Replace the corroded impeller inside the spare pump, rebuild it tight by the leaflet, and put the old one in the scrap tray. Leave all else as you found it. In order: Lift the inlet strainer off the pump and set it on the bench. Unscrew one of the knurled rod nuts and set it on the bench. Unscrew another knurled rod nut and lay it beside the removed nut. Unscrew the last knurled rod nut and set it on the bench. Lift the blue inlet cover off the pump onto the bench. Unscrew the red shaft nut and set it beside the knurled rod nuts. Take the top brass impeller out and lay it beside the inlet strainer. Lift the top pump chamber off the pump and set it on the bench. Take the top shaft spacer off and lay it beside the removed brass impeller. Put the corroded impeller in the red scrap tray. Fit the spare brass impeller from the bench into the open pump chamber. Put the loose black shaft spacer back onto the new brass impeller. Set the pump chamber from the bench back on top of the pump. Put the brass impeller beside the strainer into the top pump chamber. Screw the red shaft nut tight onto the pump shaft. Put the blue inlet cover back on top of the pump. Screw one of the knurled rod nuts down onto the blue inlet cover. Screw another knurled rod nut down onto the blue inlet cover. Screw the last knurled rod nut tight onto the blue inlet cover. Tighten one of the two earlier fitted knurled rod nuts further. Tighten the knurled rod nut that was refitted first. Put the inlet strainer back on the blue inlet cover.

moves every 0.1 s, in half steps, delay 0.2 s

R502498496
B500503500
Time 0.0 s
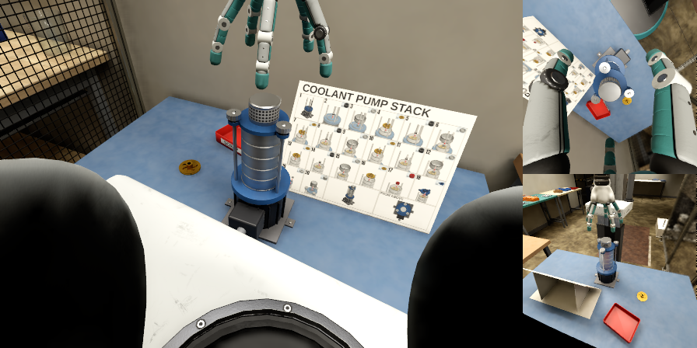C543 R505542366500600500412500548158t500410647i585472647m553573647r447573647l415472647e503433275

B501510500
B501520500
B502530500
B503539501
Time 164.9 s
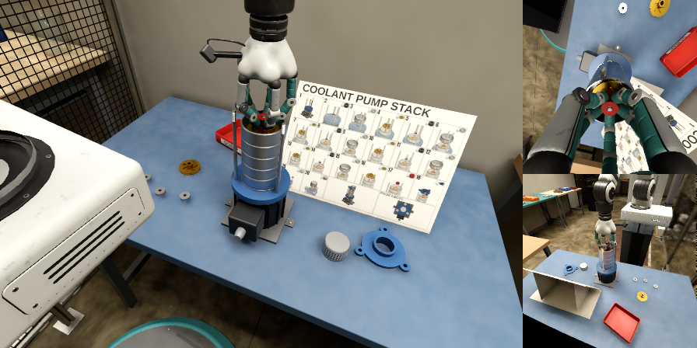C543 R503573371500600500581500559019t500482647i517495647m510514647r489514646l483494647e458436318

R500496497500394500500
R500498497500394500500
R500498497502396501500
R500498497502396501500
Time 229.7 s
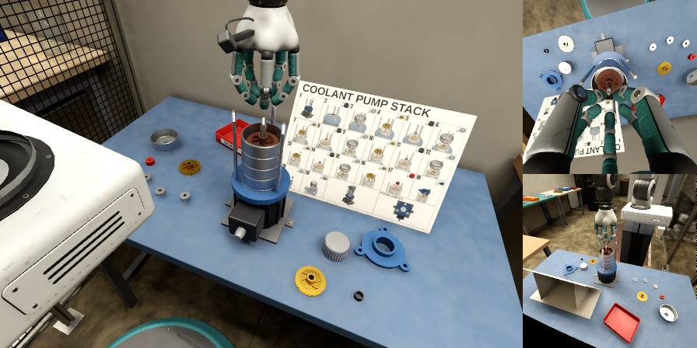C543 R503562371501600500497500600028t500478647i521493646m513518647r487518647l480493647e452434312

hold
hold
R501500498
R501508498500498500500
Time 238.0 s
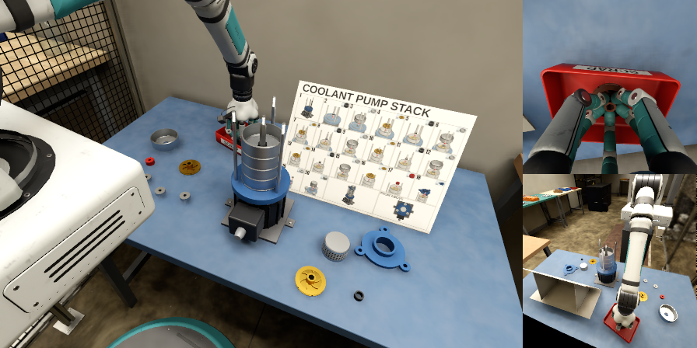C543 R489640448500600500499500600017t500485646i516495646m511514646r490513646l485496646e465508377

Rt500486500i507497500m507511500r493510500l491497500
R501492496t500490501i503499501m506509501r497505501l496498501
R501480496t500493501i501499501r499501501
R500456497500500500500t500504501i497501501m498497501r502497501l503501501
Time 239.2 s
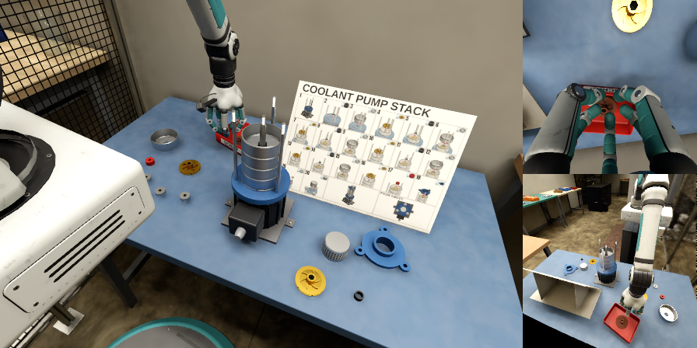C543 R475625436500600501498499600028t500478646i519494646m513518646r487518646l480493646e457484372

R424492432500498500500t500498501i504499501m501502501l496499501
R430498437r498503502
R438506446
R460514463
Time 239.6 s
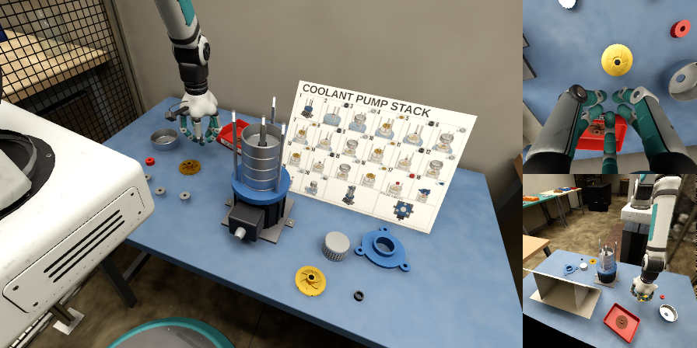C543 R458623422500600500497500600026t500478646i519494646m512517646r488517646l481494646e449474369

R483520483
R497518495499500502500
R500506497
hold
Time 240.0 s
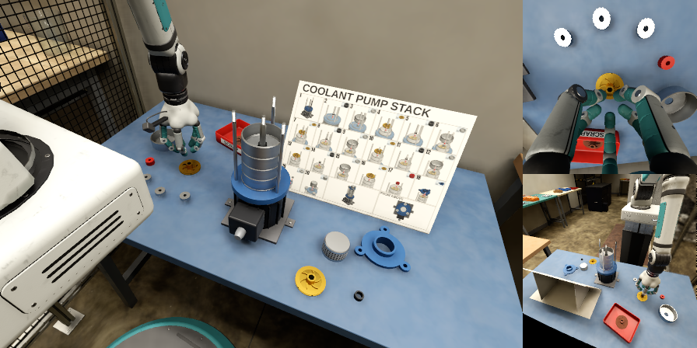C543 R449627414500600500497500600028t500478647i521493646m513518646r487518647l479493646e444472369

hold
hold
hold
hold
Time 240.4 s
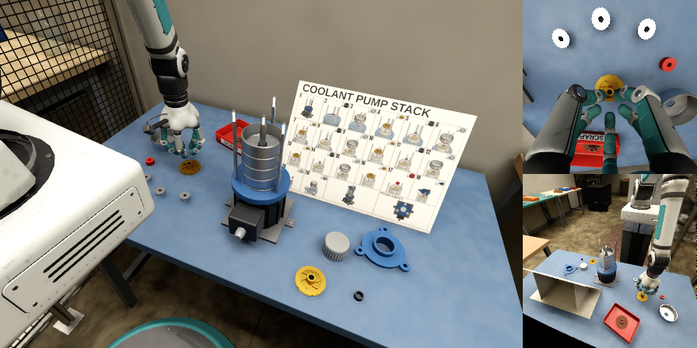C543 R449628414500600500497500600028t500478647i521493646m513518646r487518647l479493646e444473369

R501506498500492500500
R501514498500484500500
R503526500500470500500
R503536500500460500500
R503542500502464501500
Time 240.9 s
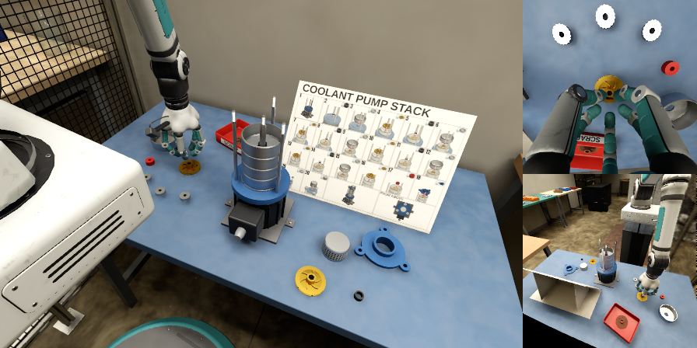C543 R449630414500600500488500599028t500478647i521493646m513518646r487518647l479493646e444474370

R503540500503474500500
R501530498501486498500
R500518497t500502500i499500500m500499500r501498499l501500500
R500510497t500505500i496501500m498497500r503495499l504501500
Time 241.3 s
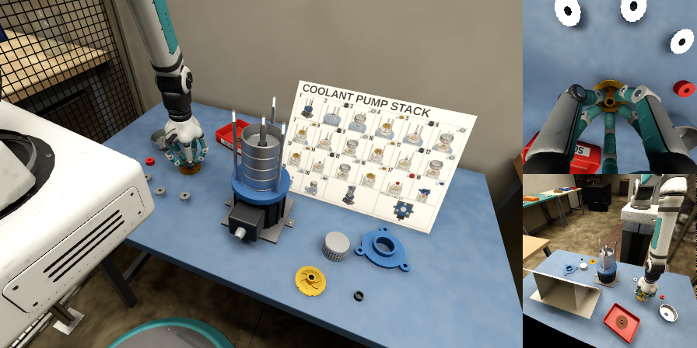C543 R449639414500600500465500594028t500478647i521493646m513518646r487518647l479493646e445482374

R500506497
Rt500505500i496501500m497497500r503496500l504501500
R501500498t500505500i496501500m497497500r503497500l504501500
Rt500505500i496501500m498496500r503497500l504501500
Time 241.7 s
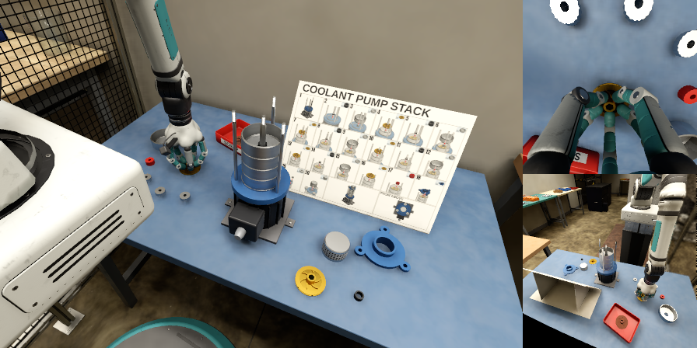C543 R449641414500600500464500593021t500482646i519494646m511516646r489515646l481494646e445484375

Rt500499500i496501500m498496500r500501500l504502500
Rm501500500r499500500l505502500
Rt500502499i498501499m499498499r501498499l501501499
Rt500509497i491503495m494492495r506491495l509503495
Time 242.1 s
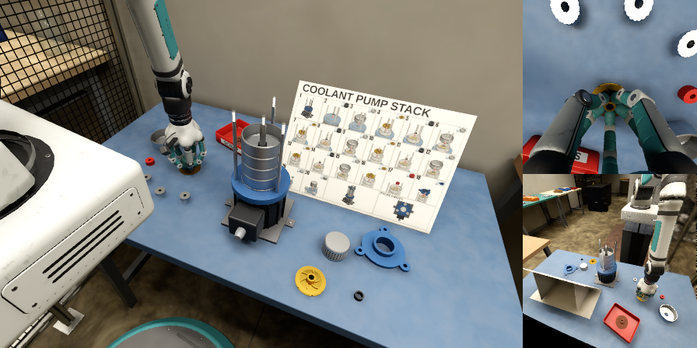C543 R449641414500600500464500593016t500484647i515495647m509513647r490513647l485495647e445484375

Rt500514493i483506489m489485490r511485490l516505489
R501498498t500516491i479507486m487482486r513482486l520507486
R501488498r513483487
R501470498i481507487
R500442497500504500500l518506488
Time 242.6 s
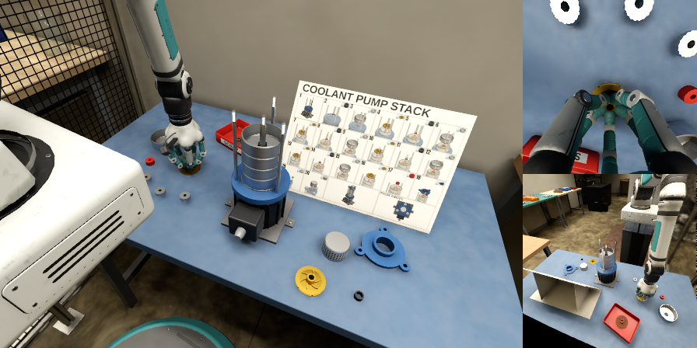C543 R449641414500600500464500593013t500486646i514495646m509512646r491511646l487496646e445484375

R500418497500506500500
R501402498500506500500
R501396498500506500500
R501394498500506500500
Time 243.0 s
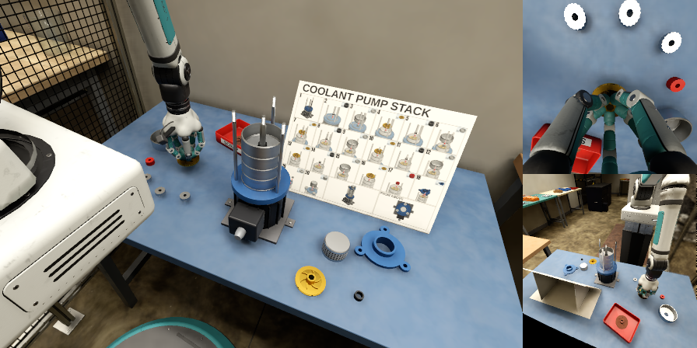C543 R449633414500600500466500594012t500486646i513495646m509512646r491511646l487496646e444475371

R500394497499506502500
R500394497499508502500
R501392498500508500500
R505392494500506500500
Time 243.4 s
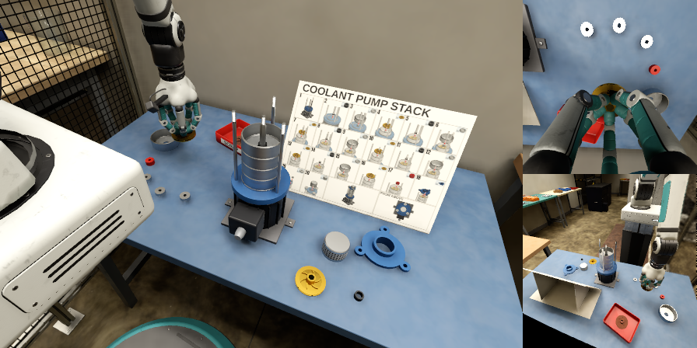C543 R449608414500600500471500596012t500486646i513495646m509512646r491511646l487496646e443459359

R509394492500506500500
R520398483499508502500
R531402474499510502500
R544412464500510500500
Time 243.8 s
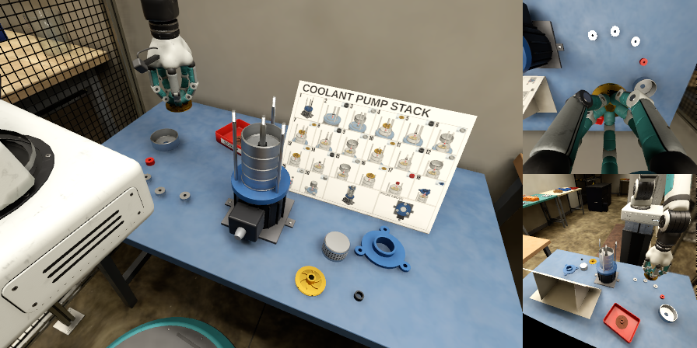C543 R450585414500600501476499597012t500486646i513495646m509512646r491511646l487496646e442446345

R556426453498508499500t500515491i482507488r514484487l518506489
R567442444498508499500
R574456439500508500500
R579470436500508500500
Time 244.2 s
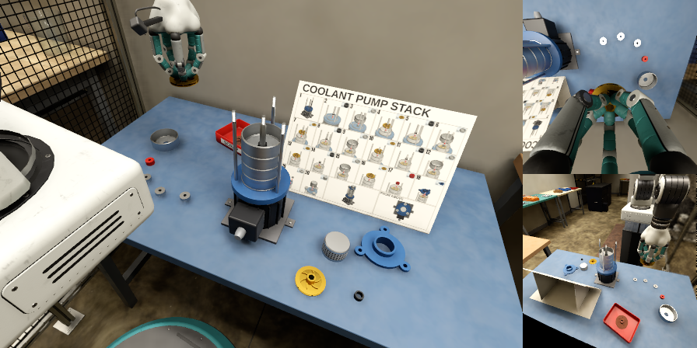C543 R457567408500600501482499598012t500487646i513495646m509512646r491511646l487496646e443438329

R583482434498508499500
R584488433498506499500
R583490432498506499500
R583490432498506499500
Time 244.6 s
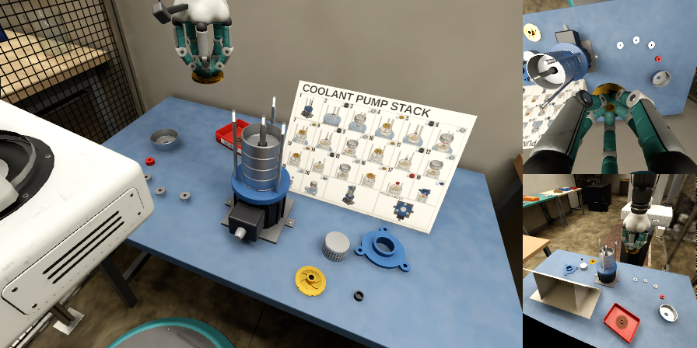C543 R476559393500600501489499599012t500487646i513495646m509512646r491511646l487496646e446434318

R582490433500506500500
R576496436500506500500
R565504446498506499500
R543514466
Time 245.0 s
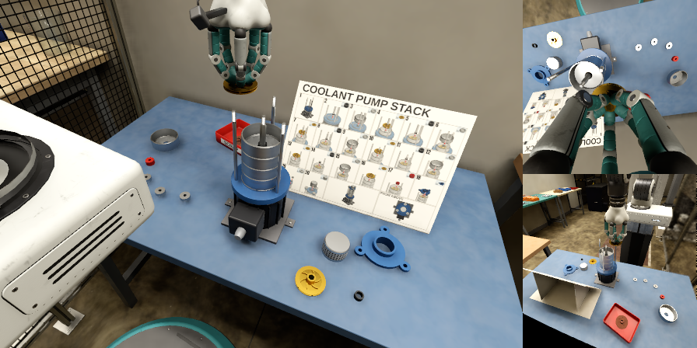C543 R491557381500600500492500600012t500487646i513495646m509512646r491511646l487496646e448433312

R519522484
R504516495
hold
hold
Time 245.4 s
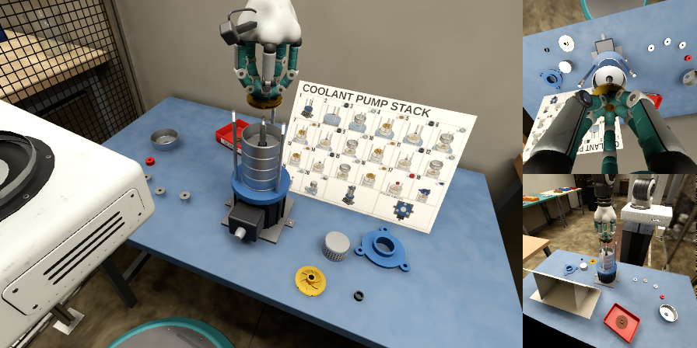C543 R503560371499600500496500600012t500487646i513495646m509512646r491511646l487496646e451433311

hold
hold
Rt500516490i482508488m488481486r514484487l517506489
hold
hold
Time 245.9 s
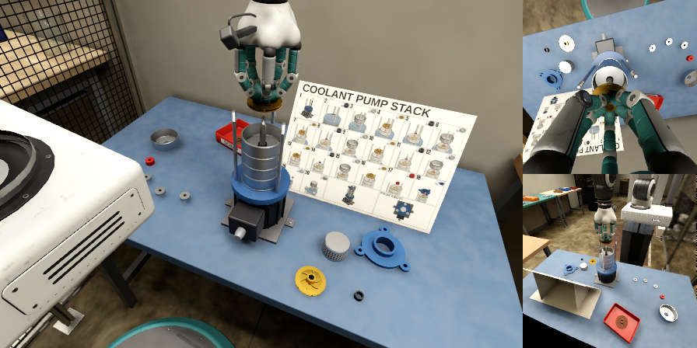C543 R503561371500600500496500600012t500487646i513495646m509512646r491511646l487496646e452433312

R500508497500502500500
R501520496
R501532496
R500538497
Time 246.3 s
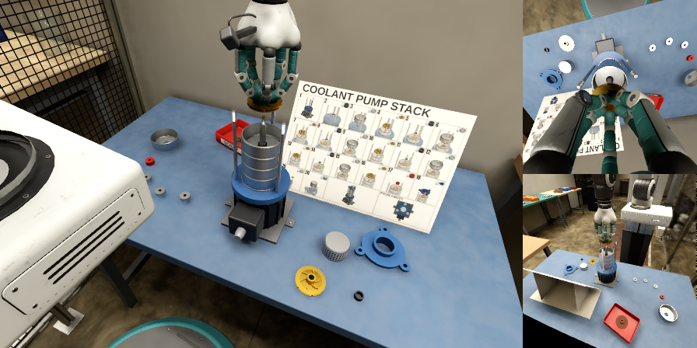C543 R503561371500600500496500600012t500487646i514495646m509512646r492511646l487496646e452433312

R500538497
R500532497501500498500
R500524497
R497520497
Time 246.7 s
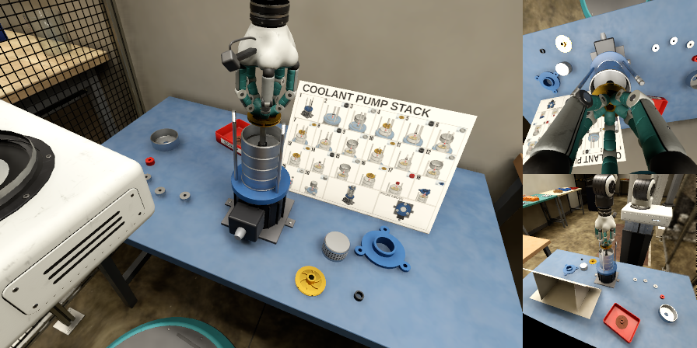C543 R503568371500600500497500600012t500487646i514495646m509512646r492511646l487496646e456435316

R500524497
R501532498
R501534498
R501534498i483509489r515484487l516505490
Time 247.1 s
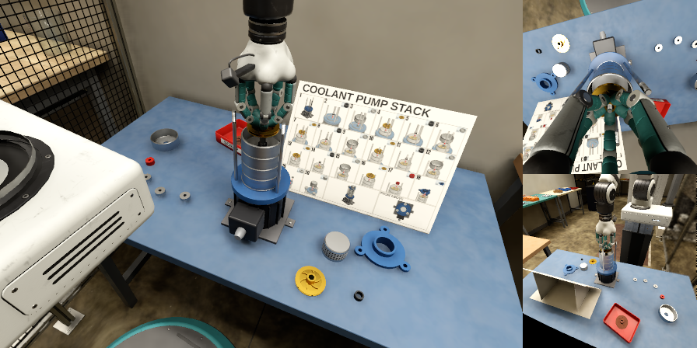C543 R503574371500600500497500600012t500487646i514495646m509512646r492511646l487496646e458437319

R501526498
R501518498
hold
hold
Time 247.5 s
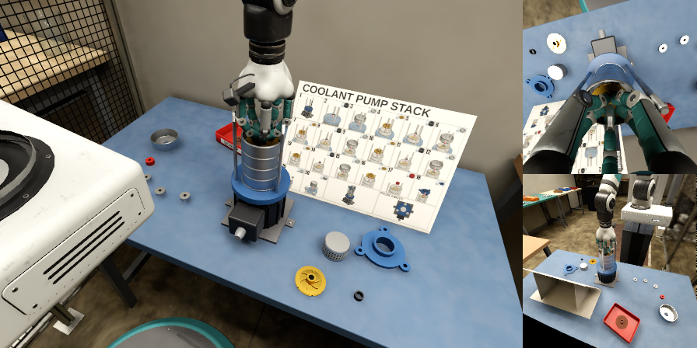C543 R503583371500600500497500600012t500487646i514495646m509512646r492511646l487496646e462439324

R500500497
hold
Rt500512493i486507492m490486490r511488490l512504493
R501500498500504500500t500504498i495502498m496495497r504496497l504501498
R500500500500506500500t500499500i501500500m501500500r500501500l499500500
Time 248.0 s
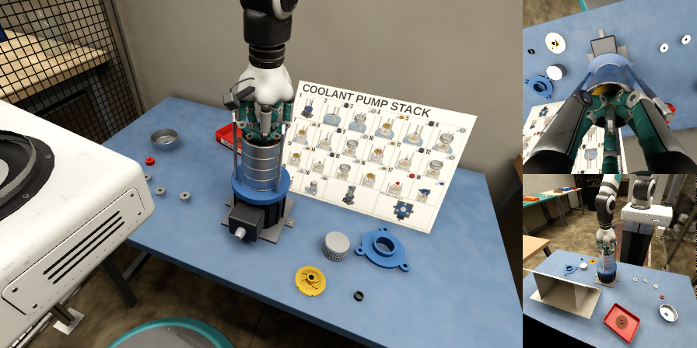C543 R503584371500600500497500600012t500487646i514495646m509512646r492511646l487496646e463440324

hold
Rm500501500r500501500
Rt500500499i501500500m500501500r500501500l500500499
R500500497t500497500i503500500m502503500r498502500l497499500
Rt500492500i507498500m504506500r496506500l493498500
Rt500489500i512497500m507510500r493510500l489497501
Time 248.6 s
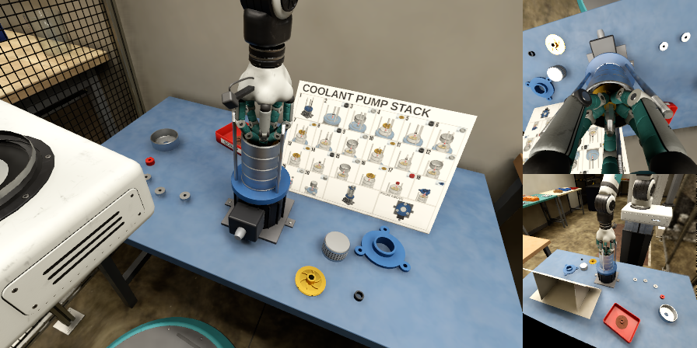C543 R503584371500600500499500600016t500484646i516494647m510513647r491513647l485495646e463440324

Rt500489500i514497500m508511500r494508500
R498498499500502500500i513498500m507511500r495507501l492497501
R498490499t500498500i510499500m506509500r496505501l493497501
R498474499t500502500i505500501m503504501r499501501l499499501
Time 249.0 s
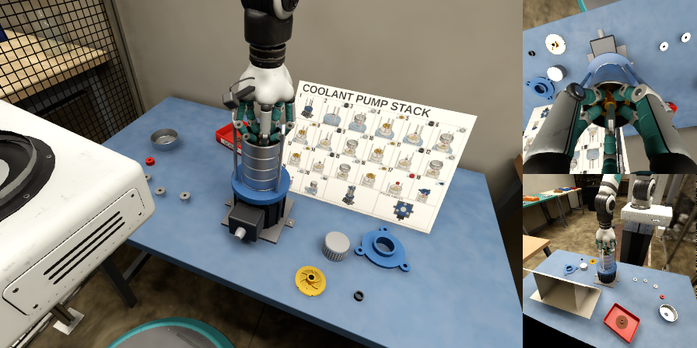C543 R504583371500600500499500600033t500474646i523491646m515520646r487519646l479494646e463440324

R497448500t500504501i500501502m499499502r502497501l502501501
R498424499t500504500i493503501m495493501
R502410494t500502500i499501500m499499500r502498499l503501499
R510412488t500508497i491503496m495493496r506491495l511503495
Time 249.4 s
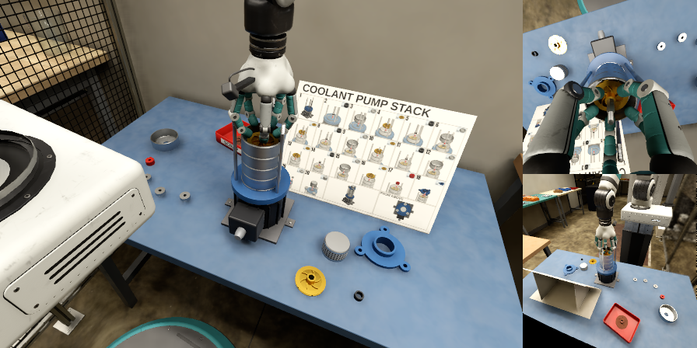C543 R503578371500600500500500600041t500473647i530490646m519526646r484522647l475492647e459438321

R534438463t500513494i485505492m492488492r510486491l517505491
R556466438t500500501i498501501m499498501r499501501l499499501
R571490424i502500504
R575502419500498500500t500494503i507498504m504506504r495507504l491498504
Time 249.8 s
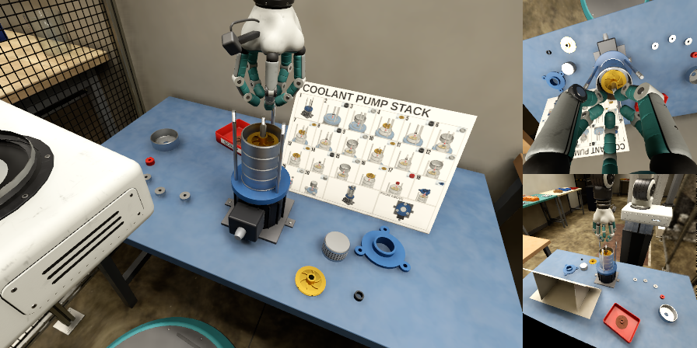C543 R506561368501600500500500600021t500482644i521493643m513518643r491513643l486495643e452433311

R575506419t500498501i501500501m500501502r497503502l495499502
R575506419t500499500
R575506419i499500500r499501501
R572510420
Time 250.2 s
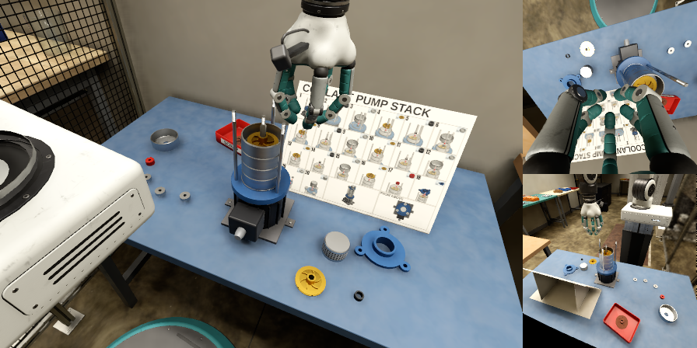C543 R522560351500600501499499600030t500478646i523493646m515520646r487518646l479493646e456433307

R574516421
R572526422
R567540428498498499500
R559556435
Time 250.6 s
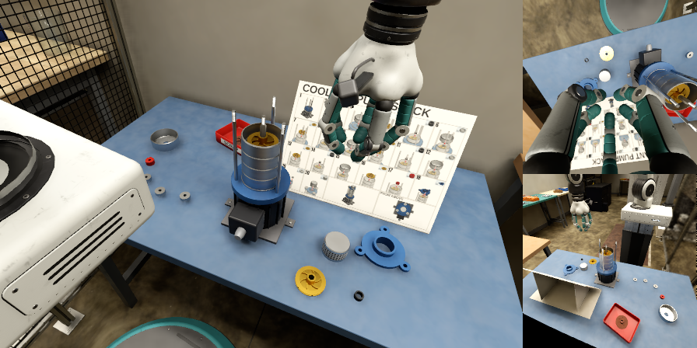C543 R538562334500600501499499600030t500477647i522493646m514519647r486518647l478493647e465436305

R550574445
R539588457
R525600471
R514604483
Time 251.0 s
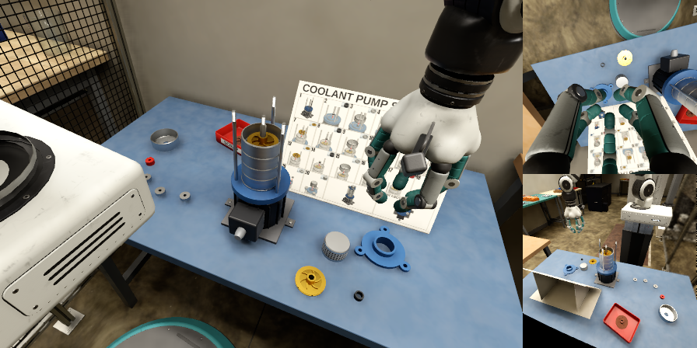C543 R551574320499600501498499600030t500477647i522493646m514519647r486518647l478493647e479442303

R504606493
R500606497
R497608500
R497606500501498498500
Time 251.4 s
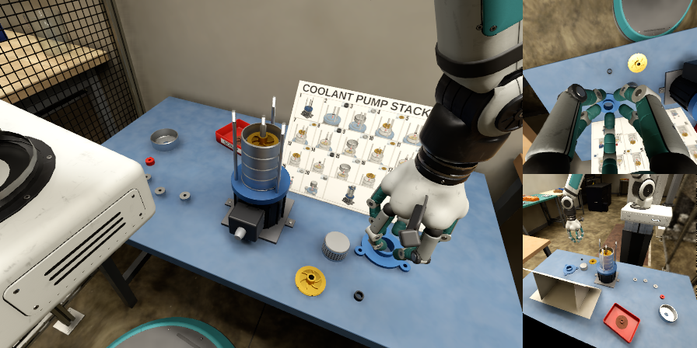C543 R556593316500600500498500600030t500477647i522493646m513519647r486518647l478493647e495453304

R497598500
R497586500
R497562500498500499500
R498538499
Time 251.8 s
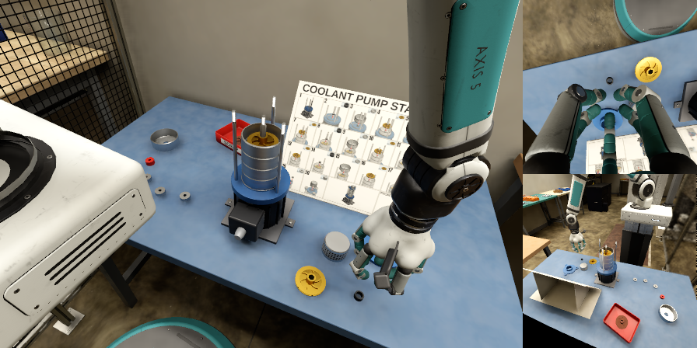C543 R556619316499600501497499600030t500477647i522493646m513519647r486518647l478493647e507468307

R497516500
hold
hold
hold
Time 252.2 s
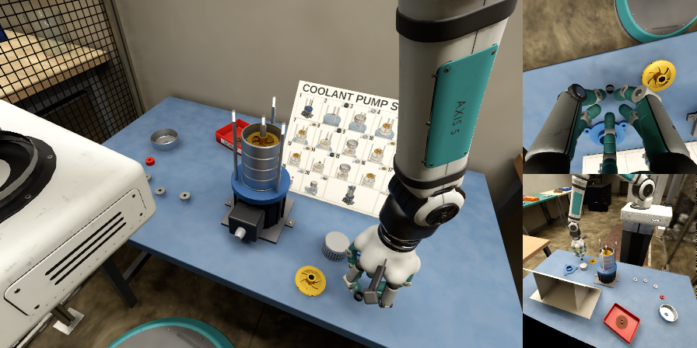C543 R556630316500600500497500600030t500477647i522493646m513519647r486518647l478493647e512475308

hold
R498498499
hold
R496498499
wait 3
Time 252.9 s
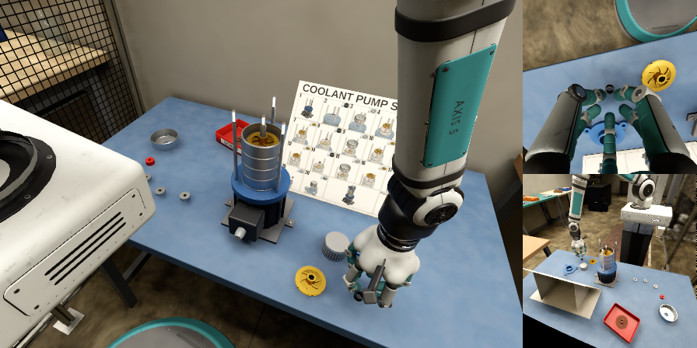C543 R556629316500600500497500600030t500477647i522493646m513519647r486518647l478493647e512475308

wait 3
R498510499
R498526499
R498544499
R498552499
R497544500
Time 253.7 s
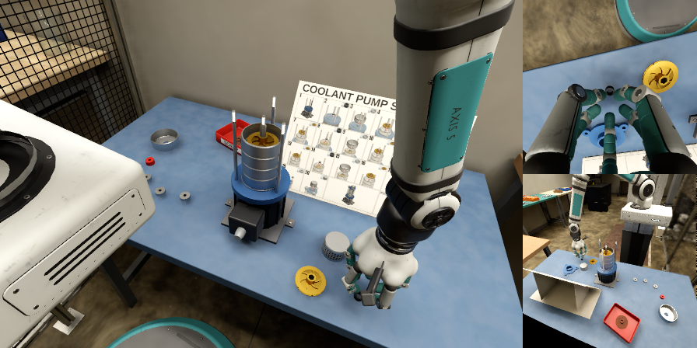C543 R556631316500600500497500600030t500477647i522493646m513519647r486518647l478493647e513477308

R497528500t500502500i499500500m499498500r501498500l502500500
R498514499t500505500i496501500m497495500r503496500l505501500
R498506499
Rt500505500i496502500m496495500r504496500l505502500
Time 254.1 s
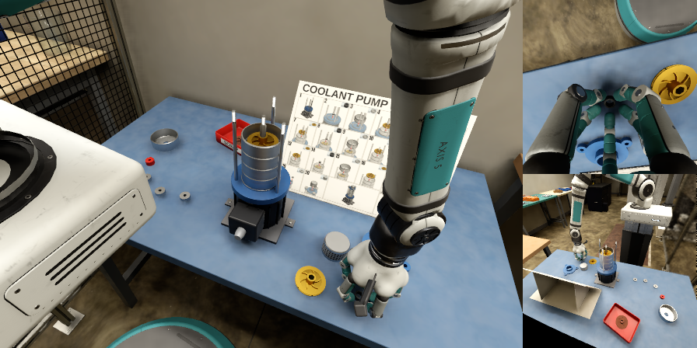C543 R556642316500600500497500600029t500477647i522493646m513519647r486518647l478493647e517485309

Rt500505500i495502500m496495500r504496500l505502500
Rt500505500m496495500r503495500l505502500
Rt500505500i495501500m496495500r503495500l505502500
Rt500502499i498500499m498497498r502498499l502501499
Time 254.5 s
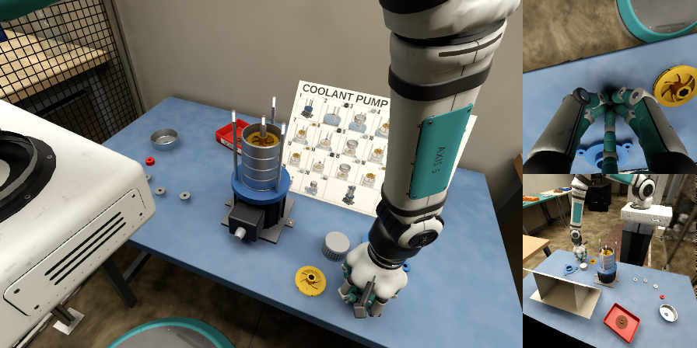C543 R556643316500600500497500600017t500483647i517495647m510513647r490514647l484495647e517486309

Rt500506496i493502496m494493494r505493495l508503495
R497500497500498500500t500510494i488504492m491488490r509489491l514504491
R498488499t500512493i485505491m489486489r510486489l516505490
R497472500r510487490
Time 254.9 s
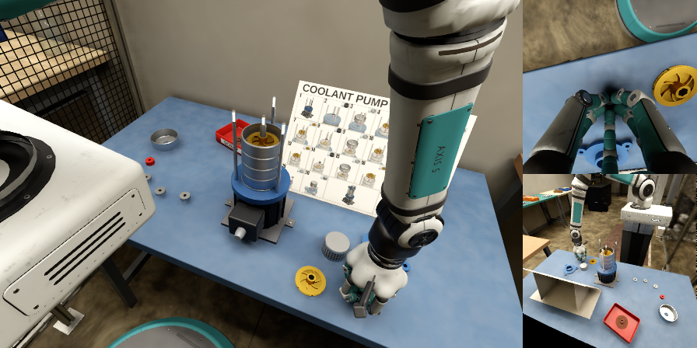C543 R556643316500600500497500600014t500485647i515495647m509512648r491512648l485495647e517486309

R497446500m490487491r510488491l515504491
R498422499
R498406499
R496400499
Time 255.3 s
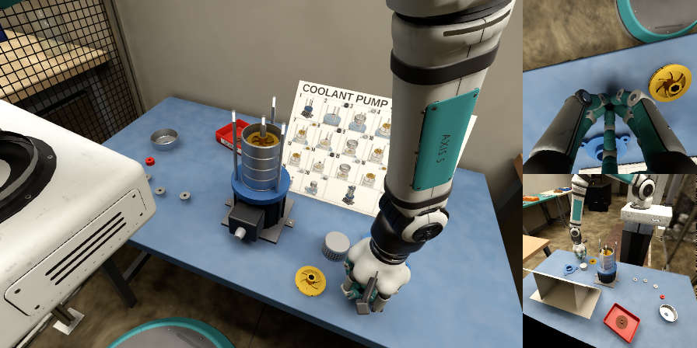C543 R556637316500600500496500600012t500485647i515495646m509511647r492511646l486496647e515481308

R497396500
R498396499
R498396499
R498396499m489487490l515503491
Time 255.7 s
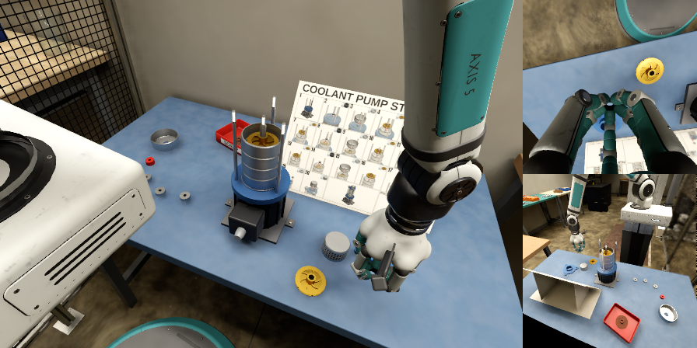C543 R555619316500600500496500600012t500485647i515495646m509511647r492511646l486496646e505465307

R496396502
R492398503
R487400512
R478402523
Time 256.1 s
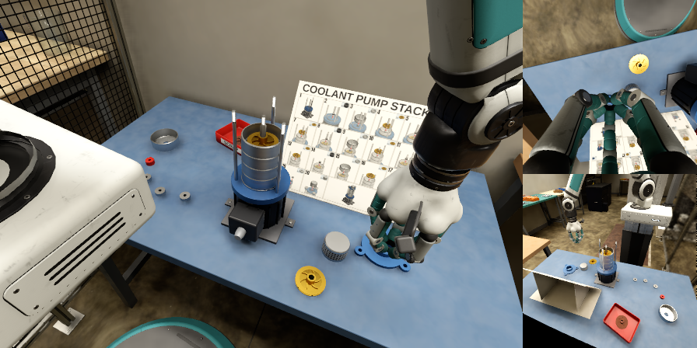C543 R555593316500600500496500600012t500485647i515495646m509511647r492511646l486496646e492451304

R464410535r510489492l515502492
R454422545
R444438555
R438452563
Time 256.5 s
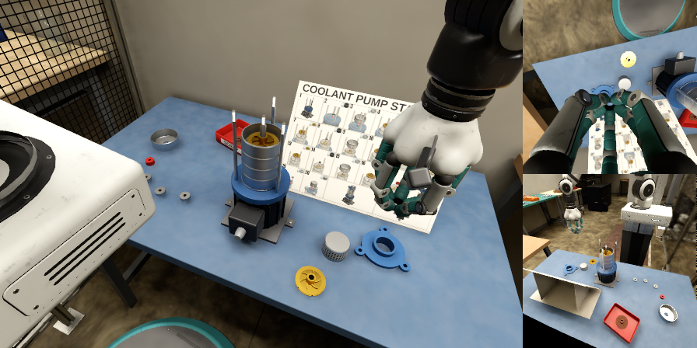C543 R551572321501600500496500600012t500485647i515495646m509511647r492511647l486496646e477441304

R433468569
R430478572
R430486572
R430490572
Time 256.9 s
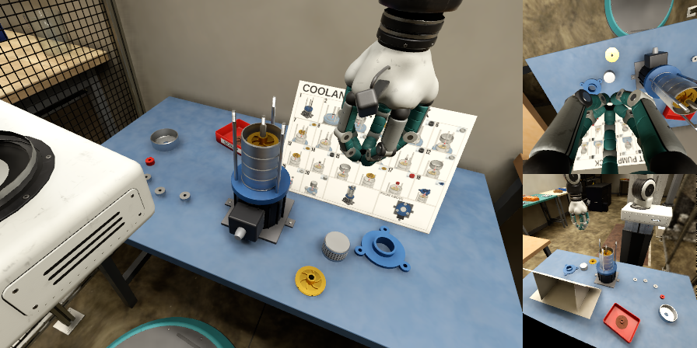C543 R538562334500600500496500600012t500485647i515495646m508511647r492511647l486495647e464435305

R429494573
R429494573i486504492m489488491r510489491l516502491
R429492573
R431492570
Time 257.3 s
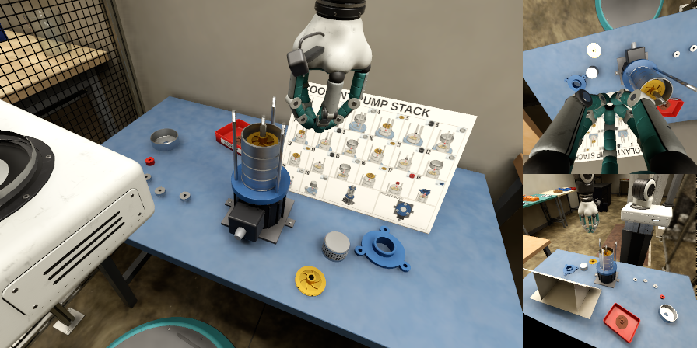C543 R522559351500600500496500600012t500485647i515495646m508511647r492511647l486495647e455433307

R437500564
R446506556
R467516535
R487520512
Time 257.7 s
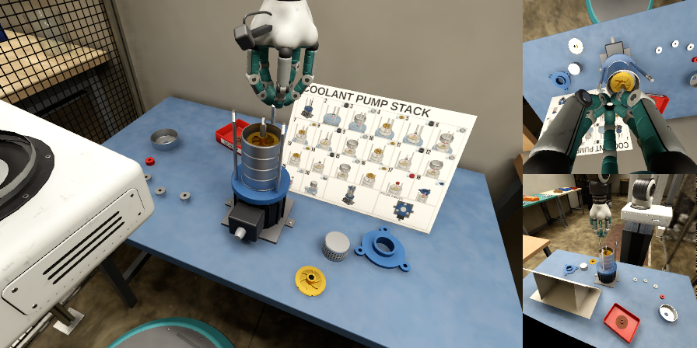C543 R507558366501600500496500600012t500485647i515495646m508511647r492511646l486495647e451433309

R499514502
hold
hold
hold
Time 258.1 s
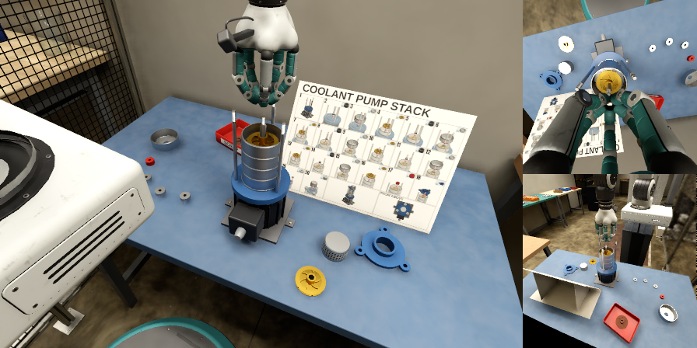C543 R503562371500600500496500600012t500485647i515495646m508511647r492511646l486495647e452433312

hold
R500500497
R501500496
hold
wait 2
